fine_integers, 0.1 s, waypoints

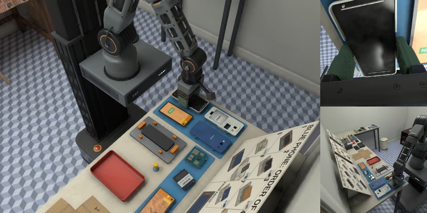R 383 48 25, 0 0 -100, 2 -100 0, 68. Camera 769 -560 851, -42 47 -78, 76 66 -1
38266,4804,2454,31392,275,-49,6761

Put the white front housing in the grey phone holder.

38349,4342,4074,31391,278,-35,6264
